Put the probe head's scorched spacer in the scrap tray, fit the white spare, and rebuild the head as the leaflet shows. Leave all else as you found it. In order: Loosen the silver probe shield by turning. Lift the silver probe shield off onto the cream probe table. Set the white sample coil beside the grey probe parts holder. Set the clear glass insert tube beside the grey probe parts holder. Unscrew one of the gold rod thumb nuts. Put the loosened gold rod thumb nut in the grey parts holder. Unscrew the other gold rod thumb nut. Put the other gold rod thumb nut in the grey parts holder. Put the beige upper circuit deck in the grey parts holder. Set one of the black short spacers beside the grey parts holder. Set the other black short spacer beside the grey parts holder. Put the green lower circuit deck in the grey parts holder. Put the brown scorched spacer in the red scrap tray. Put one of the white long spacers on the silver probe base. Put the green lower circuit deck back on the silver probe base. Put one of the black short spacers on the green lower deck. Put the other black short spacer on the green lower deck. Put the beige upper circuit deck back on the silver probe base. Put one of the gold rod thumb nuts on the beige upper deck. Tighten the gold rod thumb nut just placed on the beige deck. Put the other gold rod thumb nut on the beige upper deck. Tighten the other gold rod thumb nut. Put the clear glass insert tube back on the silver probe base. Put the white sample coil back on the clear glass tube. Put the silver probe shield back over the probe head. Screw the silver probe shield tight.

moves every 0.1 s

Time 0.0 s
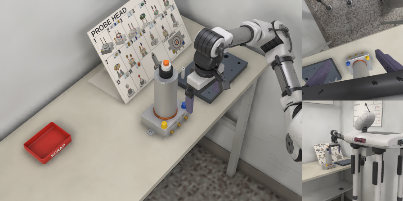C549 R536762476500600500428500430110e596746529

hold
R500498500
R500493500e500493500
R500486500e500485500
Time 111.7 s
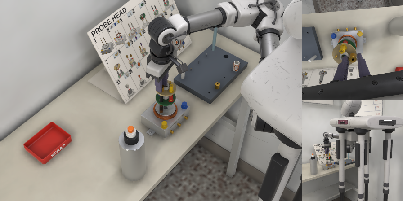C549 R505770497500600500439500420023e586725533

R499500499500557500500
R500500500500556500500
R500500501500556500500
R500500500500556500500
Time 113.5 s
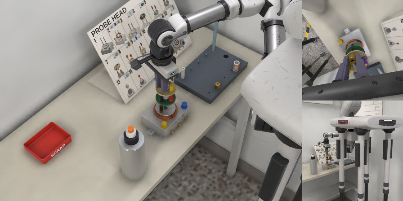C549 R505772497500600500433500574017e589711529

R500499501500444500500
R500500500500443500500
R501500500500443500500
R501500500500443500500
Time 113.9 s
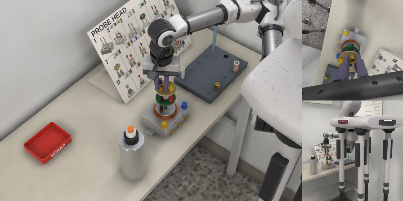C549 R505772497500600500401500511017e588720532

R501500500500443500500
R501500500500443500500
R501500500500443500500
R501500500500444500500e499499499
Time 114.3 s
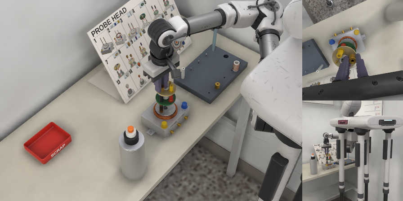C549 R504772497500600500433500426017e586727533

R501499500500444500500
R500497500500443500500
R500495500500447499500
R500496500500466500500
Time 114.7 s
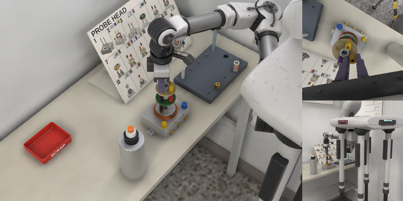C549 R505770497500600500508500400017e585729534

R500498500500487500500
hold
R500500500
R500498500
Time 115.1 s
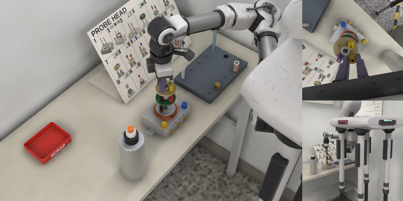C549 R505770497500600500519500402017e585730534

R501489500
R502479501
R507476506500502500500
R515479513500505500500e521484496
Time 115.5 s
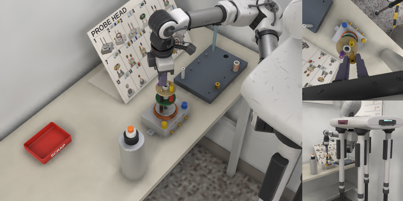C549 R506763498500600500518500402017e586726533

R527487523500510500500e542480492
R537495531500515500500e554485488
R543503533500521500500
R543510532500526500500
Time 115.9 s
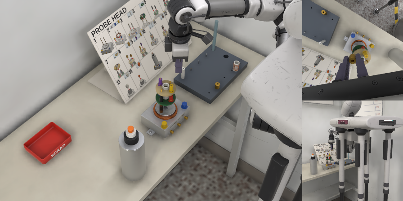C549 R521760509499600500497500400017e607722528

R542516531500531499500
R541519531500536499500
R540521531500539500500
R539524530500541500500
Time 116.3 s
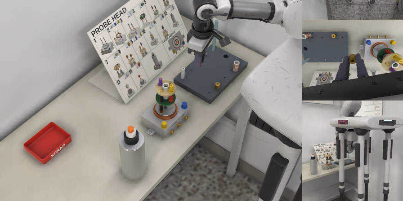C549 R539768522500600500448499415017e628727519

R537529528500541499500
R534533525501540499500
R530536523501537500500
R527539521500534500500
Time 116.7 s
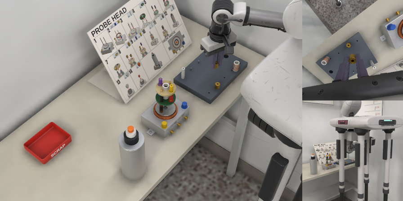C549 R554782533500600500409500458017e641732509

R524542518500528500500
R519542515501523500500
R512538509501517500500
R507531504500512500500
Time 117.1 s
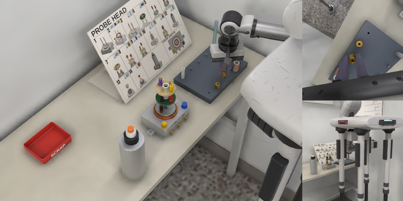C549 R562799539500600500400500493017e646740504

R503522501500507500500
R500513500
R499507499
R500504500500500500515
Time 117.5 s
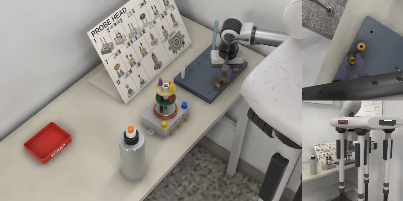C549 R563806539500600500400500499017e646743504

R500501500500500500507
hold
hold
R500500500
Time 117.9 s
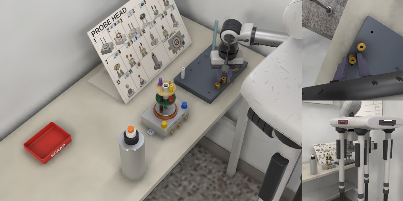C549 R563807539500600500400500499024e646743504

hold
hold
hold
R500489501500500500540
R498477500500501500540
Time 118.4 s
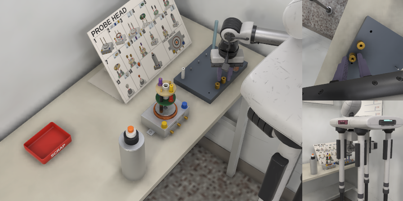C549 R563803539500600500400500499024e646743504

R493464497500504500540
R487455493500508500540
R481454487500515500540
R476459482500522500540
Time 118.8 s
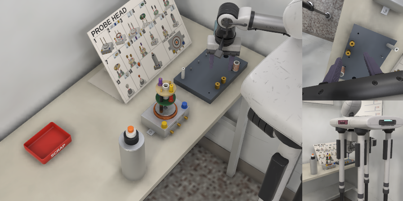C549 R556785535500600500401500516061e643733507

R471464478500530500500
R467467475499537500500
R464470474499543500500
R462474473500547500500
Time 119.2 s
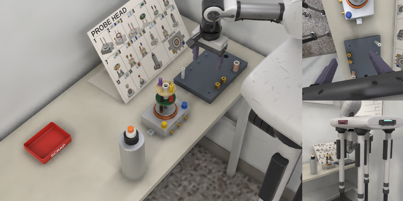C549 R542772525500600500425500566079e633721514

R461478471500548500500
R460481469499547500500
R459485469500544501500e458478513
R458489469500539501500e455495518
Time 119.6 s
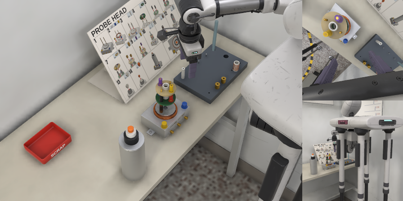C549 R524764512501600501482499598079e616707520

R458495469500532501500e451501518
R460500470500525500500e451503516
R471506477500517500500e462510513
R483510487499510501500e478511508
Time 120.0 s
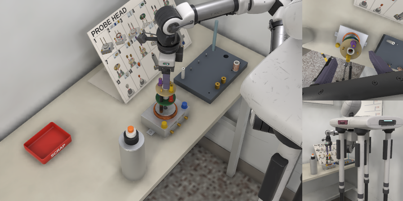C549 R509765502501600500515500599079e596708527

R493508495499505501500e492506504
hold
hold
hold
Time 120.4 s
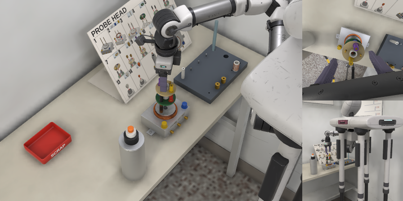C549 R508766501500600500517500598079e594710528

R500506500
R501512501
R501517501
R501518501
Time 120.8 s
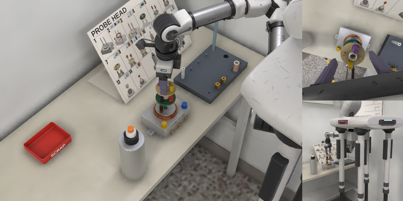C549 R508772501500600499517501598079e595712529

R502516500
R502511500
R501507501
R500504501
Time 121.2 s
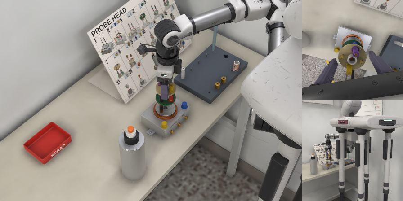C549 R509776502500600499517501598079e595714529

hold
hold
R500500500501500500479
hold
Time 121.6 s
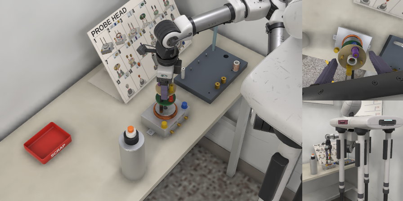C549 R509776502500600500517500598079e595714529

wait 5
R500499500500500500504
hold
hold
R500500500
hold
hold
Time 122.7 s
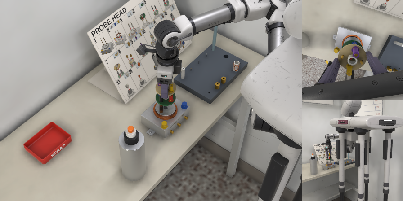C549 R509776502500600500517500598066e595714529

R500493500
R500485500
R502479502
R505479507
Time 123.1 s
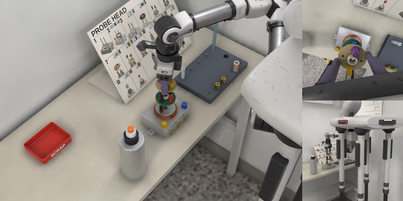C549 R509771502500600500517500598066e595711529

R515482518
R526486528
R531494535
R532502537
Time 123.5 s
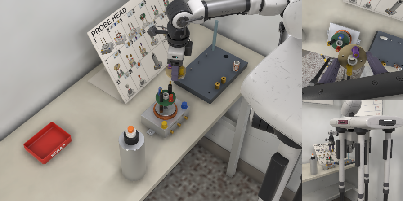C549 R519765512500600500517500598066e608712525

R531508538
R531511539
R531514538
R531516538
